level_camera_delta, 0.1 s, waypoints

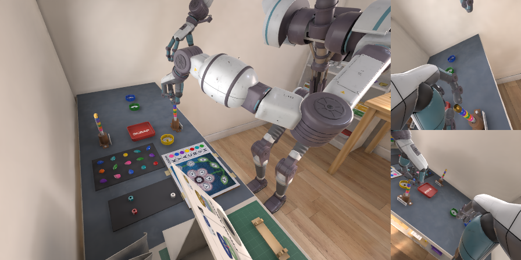R -64 296 1091, 0 100 0, -83 0 -55, 119, tips 21 -13 152, 30 130 154, 6 130 155. L -90 415 771, 0 100 0, 75 0 -66, 0, tips 12 -47 134, 38 -68 136, 9 -55 88. Base. Camera 557, 2 59 81, 100 -3 0

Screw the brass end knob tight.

R500500500 L500499500500498500507t513508500i488492500m500500499 B500500500
